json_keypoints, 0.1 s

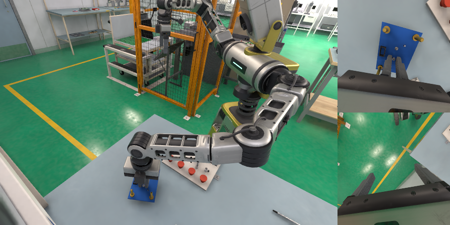R 377 -317 359, 0 0 -100, 0 100 0, 110. L 554 286 66, 0 0 -100, -95 31 0, 12. Base. Camera 565 616 647, -20 -76 -61, -98 21 6
{"right": {"points": [376.8, -317.3, 479.4, 376.8, -382.3, 359.4, 376.9, -252.3, 359.3]}, "left": {"points": [553.9, 286.5, 186.1, 538.2, 291.1, 66.1, 569.0, 281.2, 66.1]}, "base": [0.0, 0.0, 0.000]}

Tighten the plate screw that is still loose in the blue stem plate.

{"right": {"points": [376.6, -317.6, 479.1, 376.6, -382.6, 359.1, 376.7, -252.6, 359.1]}, "left": {"points": [553.7, 286.6, 186.1, 538.0, 282.9, 66.1, 569.2, 289.4, 66.1]}}
